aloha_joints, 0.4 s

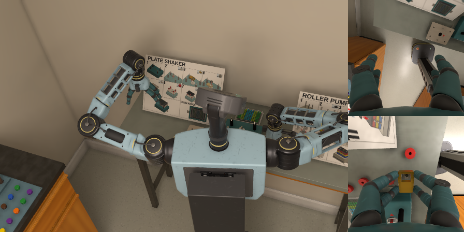R joints 83 64 -106 128 -107 75 82, 357 -214 62, 0 0 -100, -96 27 0, 27, tips 19 -21 130, 19 22 131, -19 21 131, -19 -21 131. L joints 110 78 -80 113 -73 115 -51, 379 346 345, 0 0 -100, 0 -100 0, 112, tips 19 66 131, 19 -66 131, -19 -66 131, -19 66 131. Torso joints 783. Base. Camera -830 -96 1638, 64 17 -75, 12 -99 -12
[1.914, 1.356, -1.393, 1.973, -1.282, 2.008, -0.882, 1.00, 0.019, 0.066, 0.131, 0.019, -0.066, 0.131, -0.019, -0.066, 0.131, -0.019, 0.066, 0.131, 1.455, 1.113, -1.854, 2.230, -1.860, 1.303, 1.434, 0.24, 0.019, -0.021, 0.130, 0.019, 0.022, 0.131, -0.019, 0.021, 0.131, -0.019, -0.021, 0.131, 0.783, 0.000, 0.000, 0.000]

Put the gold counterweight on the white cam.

[1.910, 1.358, -1.396, 1.974, -1.286, 2.002, -0.886, 1.00, 0.019, 0.066, 0.131, 0.019, -0.066, 0.131, -0.019, -0.066, 0.131, -0.019, 0.066, 0.131, 1.566, 1.002, -1.738, 2.202, -1.675, 1.439, 1.477, 0.10, 0.019, -0.010, 0.127, 0.019, 0.004, 0.125, -0.019, 0.004, 0.124, -0.019, -0.003, 0.124, 0.785, 0.000, 0.000, 0.000]
